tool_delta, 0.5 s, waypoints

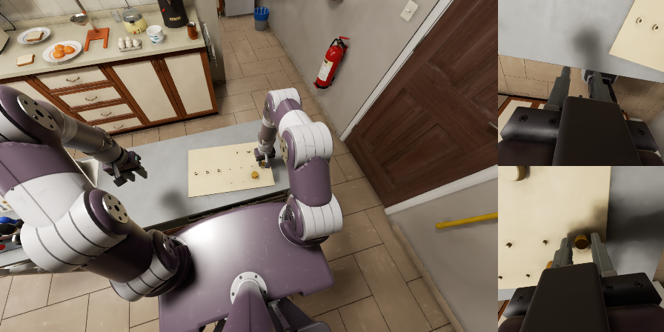R 76 860 470, 0 100 0, 97 0 26, 31. L -415 631 289, 0 100 0, 96 0 28, 33. Base. Camera 1713, 0 89 46, 100 0 0

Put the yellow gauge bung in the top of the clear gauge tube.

R501500506500500500500 L500500500500500500500 B500500500
